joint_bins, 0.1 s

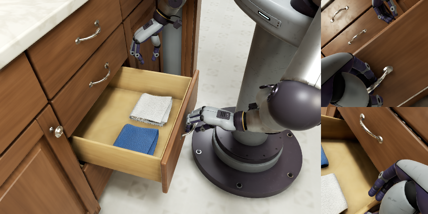R joints -7 76 121 24 -56 -21, 442 -140 551, 0 0 -100, 100 0 0, 30, tips 16 28 137, 25 74 138, 6 75 137, -14 76 134. L joints 47 104 117 -55 -79 -59, 329 135 420, 45 -27 -85, -73 44 -53, 15, tips 17 -45 137, 25 -80 138, 5 -74 138, -15 -82 134. Camera 559 676 1097, -14 -70 -70, -97 23 -4

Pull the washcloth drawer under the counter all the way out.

128 128 128 128 128 128 72 128 128 128 128 128 128 128 128 128 128 128 128 141 126 131 119 135 123 0 129 120 124 127 133 127 128 130 126 128 130 127
